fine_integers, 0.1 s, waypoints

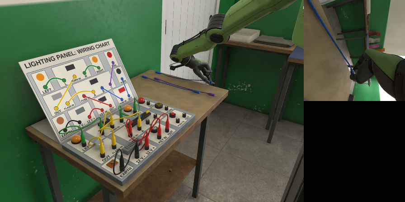R 173 -603 855, -56 47 -68, -64 -77 1, 0, tips 15 37 124, 16 59 126, 6 45 62, -10 43 55. Camera 474 528 1332, -1 -88 -47, -100 0 1
17254,-60294,85479,-24983,9119,10879,25,1502,3681,12375,1560,5891,12592,623,4521,6233,-1022,4318,5526

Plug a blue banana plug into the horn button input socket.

17218,-60303,85679,-24946,9129,10869,0,1535,4857,11946,1788,4375,12031,618,4517,6209,-1018,4257,5570
